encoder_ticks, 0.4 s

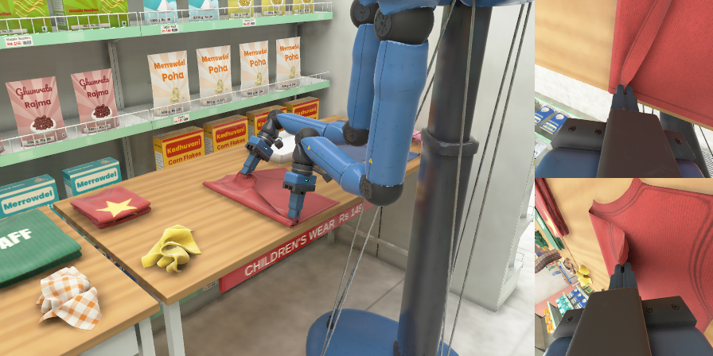R joints 33 -4 99 44 -87 10, 464 -282 850, 47 51 -72, -48 -53 -70, 4. L joints -58 -3 104 -18 -109 12, 292 -8 831, 17 28 -95, -64 -70 -32, 4. Torso joints 721. Base. Camera 295 1164 1454, 6 -92 -40, -100 -6 -1
2423,2003,3169,2544,1063,2164,4,1383,2009,3230,1848,813,2184,4,721,0,0,2048

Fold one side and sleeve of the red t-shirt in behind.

2441,2003,3122,2554,1087,2116,6,1375,2012,3214,1845,820,2195,0,721,0,0,2048
